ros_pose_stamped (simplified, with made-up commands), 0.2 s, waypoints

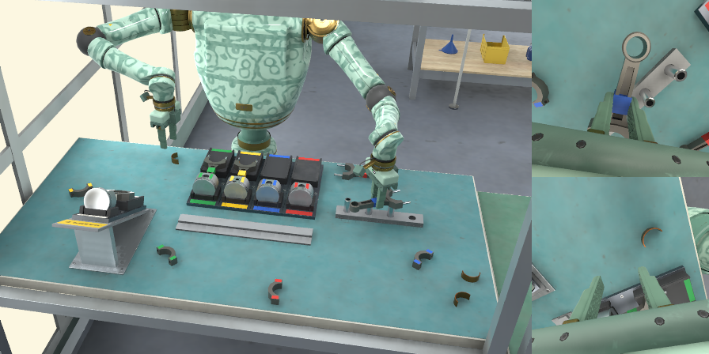R 358 -199 129, -1 1 -100, -98 18 1, 50. L 500 480 101, 2 0 -100, -85 -52 -2, 21. Base. Camera 1939 454 1152, -80 -17 -57, -21 98 1
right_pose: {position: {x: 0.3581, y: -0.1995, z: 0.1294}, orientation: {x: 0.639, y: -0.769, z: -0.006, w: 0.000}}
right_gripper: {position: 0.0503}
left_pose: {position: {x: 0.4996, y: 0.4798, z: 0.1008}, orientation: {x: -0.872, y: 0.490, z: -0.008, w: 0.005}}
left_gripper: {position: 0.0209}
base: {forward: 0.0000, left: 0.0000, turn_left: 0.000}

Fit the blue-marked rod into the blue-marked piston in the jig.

right_pose: {position: {x: 0.3589, y: -0.1991, z: 0.1291}, orientation: {x: 0.639, y: -0.769, z: -0.006, w: 0.000}}
left_pose: {position: {x: 0.5005, y: 0.4802, z: 0.1011}, orientation: {x: -0.872, y: 0.490, z: -0.007, w: 0.005}}
left_gripper: {position: 0.0001}
base: {forward: -0.0018, left: -0.0144, turn_left: 0.043}
